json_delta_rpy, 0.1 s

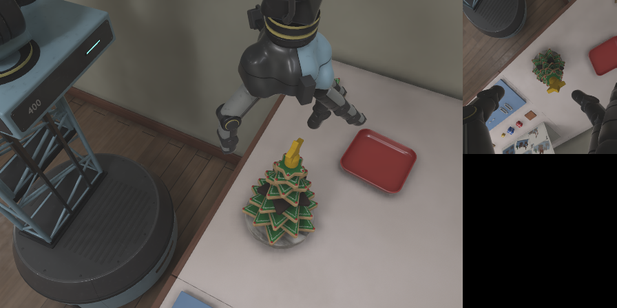R 667 -20 317, 0 0 -100, 75 67 0, 120, tips 0 -75 176, 30 124 158, 0 68 178, -30 124 158. Camera 746 -380 759, -23 54 -81, 92 39 0

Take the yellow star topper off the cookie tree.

{"arm": {"position": {"x": 1.8, "y": 0.8, "z": -0.1}, "rotation": {"roll": 0.0, "pitch": 0.0, "yaw": -3.7}, "grip": 0.67, "thumb": {"thumb_x": 0.0, "thumb_y": 3.4, "thumb_z": 0.6}, "middle": {"middle_x": 0.0, "middle_y": -3.6, "middle_z": 0.6}}}
